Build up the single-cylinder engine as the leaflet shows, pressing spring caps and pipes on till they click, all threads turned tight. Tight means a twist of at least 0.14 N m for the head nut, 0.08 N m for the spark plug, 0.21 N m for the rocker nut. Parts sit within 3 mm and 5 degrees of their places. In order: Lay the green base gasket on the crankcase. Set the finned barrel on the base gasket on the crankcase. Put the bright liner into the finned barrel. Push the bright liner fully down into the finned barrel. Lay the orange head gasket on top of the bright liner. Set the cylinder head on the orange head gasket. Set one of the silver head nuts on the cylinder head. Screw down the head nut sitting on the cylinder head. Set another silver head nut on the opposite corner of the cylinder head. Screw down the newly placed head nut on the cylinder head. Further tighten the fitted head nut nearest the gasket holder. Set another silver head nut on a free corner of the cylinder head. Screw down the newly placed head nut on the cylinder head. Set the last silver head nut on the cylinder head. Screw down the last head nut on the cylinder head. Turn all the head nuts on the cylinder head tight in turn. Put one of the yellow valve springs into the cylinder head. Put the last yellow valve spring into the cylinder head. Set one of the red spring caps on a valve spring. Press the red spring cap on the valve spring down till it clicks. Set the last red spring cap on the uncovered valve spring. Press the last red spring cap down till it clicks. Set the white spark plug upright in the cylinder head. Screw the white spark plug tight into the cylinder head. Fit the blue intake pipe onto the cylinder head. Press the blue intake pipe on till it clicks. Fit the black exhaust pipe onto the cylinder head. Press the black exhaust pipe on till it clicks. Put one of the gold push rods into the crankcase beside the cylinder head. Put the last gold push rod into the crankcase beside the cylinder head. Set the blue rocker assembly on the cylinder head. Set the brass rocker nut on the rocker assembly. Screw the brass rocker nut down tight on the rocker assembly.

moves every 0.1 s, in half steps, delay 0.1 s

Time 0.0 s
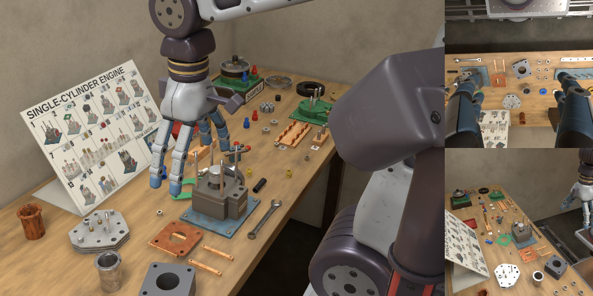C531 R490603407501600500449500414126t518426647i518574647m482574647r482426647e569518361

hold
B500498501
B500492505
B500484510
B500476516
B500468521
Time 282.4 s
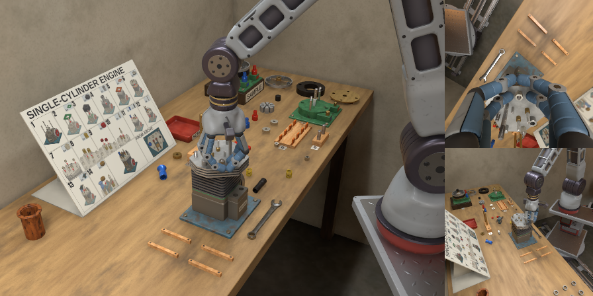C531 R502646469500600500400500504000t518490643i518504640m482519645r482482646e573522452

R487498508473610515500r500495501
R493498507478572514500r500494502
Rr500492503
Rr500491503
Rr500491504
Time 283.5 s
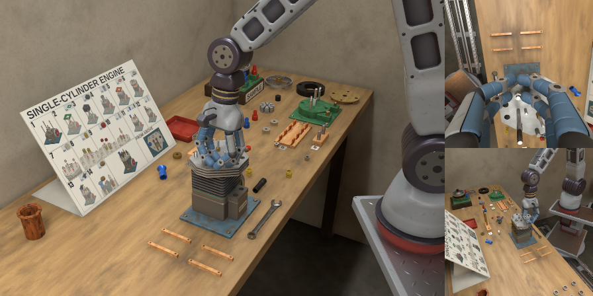C531 R499645470489599489416497554000t518490643i518504640m482509644r482486646e575522454

Rm500477487r500515495
Rm500476486r500513496
Rr500512496
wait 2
R509506494508468491500
R511508491519436484500
R514506490519420486500
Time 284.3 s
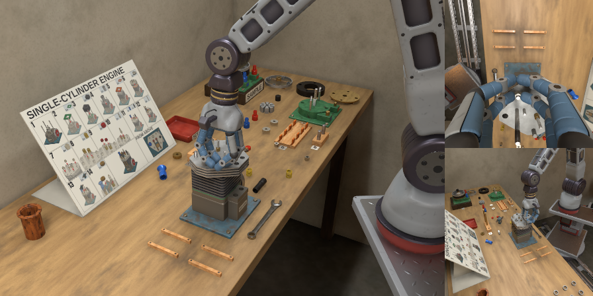C531 R500645470496600494406498535000t518490643i518504640m482510644r482486646e573522454

R516506494515418493500
R517504497507418497500
R517502500504420498500
R516502501501432498500r500513495
R513502502500446500500
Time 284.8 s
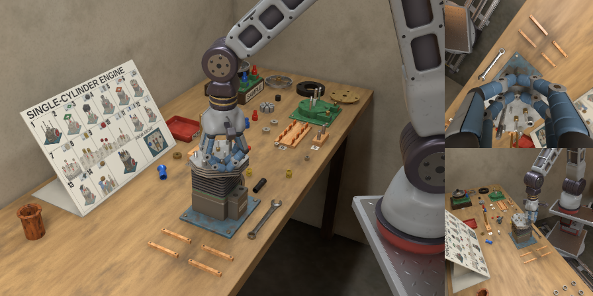C531 R503646469500600500407500463000t518490643i518504640m482509644r482486646e573522452

R511502502500458500500m500477487
R509502504500464500500
R508502503500472500500
R508502503498478499500
R506502502499486497500
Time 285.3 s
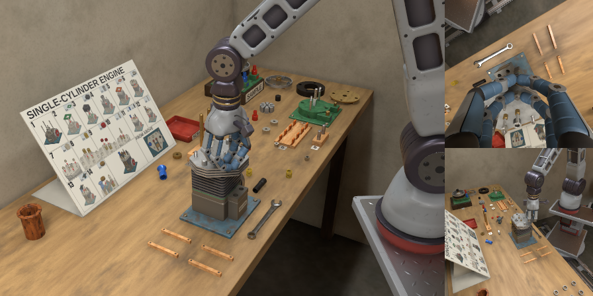C531 R504646470500600500419500441000t518490643i518504640m482509644r482486646e574522452

hold
hold
R503502502500500500500m500497497r500494500
Rm500512498r500489500
Rm500511497r500486499
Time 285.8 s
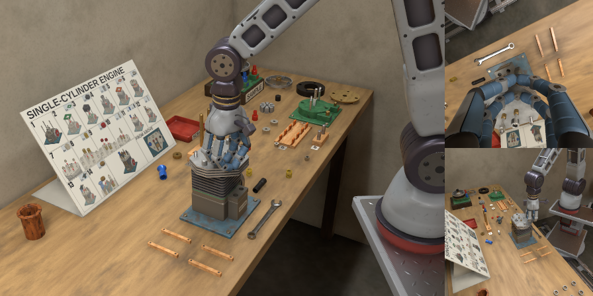C531 R505646470501600500421500439000t518490643i518504640m482513642r482481646e574522452

Rm500511497r500485500
Rm500509500
Rm500503502r500498502
Rm500500503r500506502
Rm500497502
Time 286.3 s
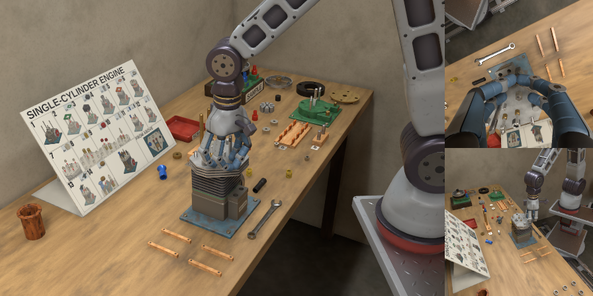C531 R505646470501600500421500439000t518490643i518504640m482523643r482471647e574522452

hold
hold
hold
R499486497t500490504i500516507m500500503r500507499
R500464500r500508499
R499428502t500492503r500505499
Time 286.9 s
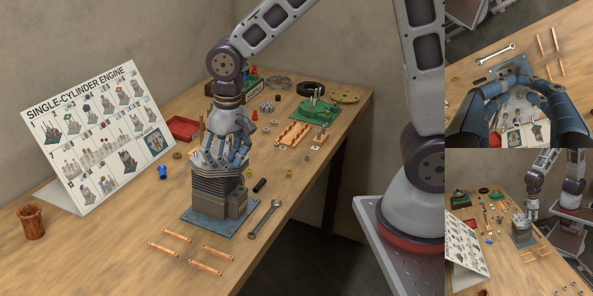C531 R505643470501600500421501439009t518485645i518510643m482521645r482478647e577521452

R497408508499506502500m500499501r500501500
R493420527500520500500i500502500
R488450553500538500500
R478484582498558499500
R473506603500574500500
